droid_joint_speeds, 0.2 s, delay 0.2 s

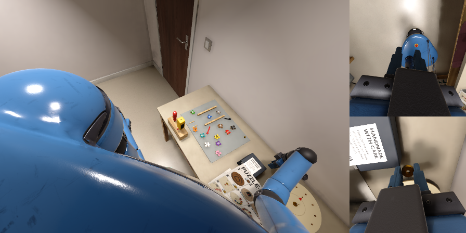R joints 23 22 70 0 -92 -86, 531 -407 120, 0 1 -100, 89 -45 0, 26. L joints 62 -8 122 0 -113 -22, 219 471 196, 0 0 -100, 64 -77 0, 26. Torso joints 828. Base. Camera 89 35 938, 45 27 -85, 52 -86 0

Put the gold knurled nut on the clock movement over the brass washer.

[0.51, -0.02, 0.02, 0.02, 0.00, -1.46, 0.76, -0.01, 0.00, 0.00, 0.00, 0.00, 0.01, 0.72, 0.000, 0.000, 0.000, 0.00]
